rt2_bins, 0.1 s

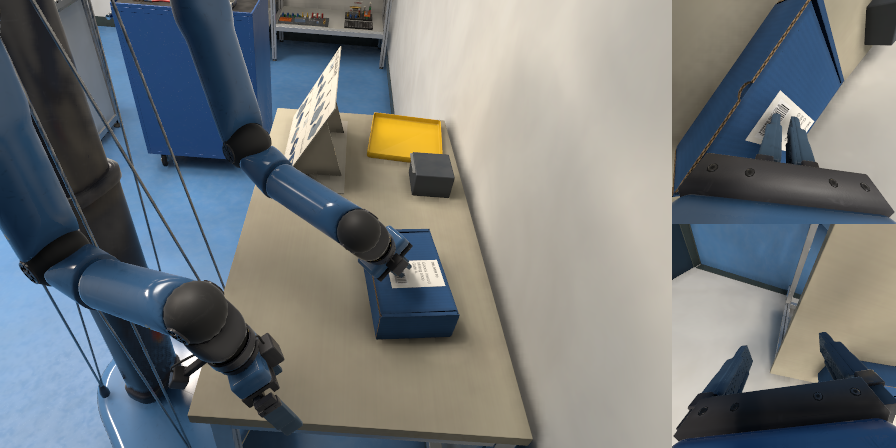R 480 -229 1020, 41 16 -90, -68 71 -19, 94. L 571 151 977, 31 53 -79, 40 68 62, 13. Base. Camera 649 -525 1677, -24 71 -67, 93 37 6

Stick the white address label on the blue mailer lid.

0 128 128 128 128 128 128 0 128 128 133 128 128 128 221 128 128 128
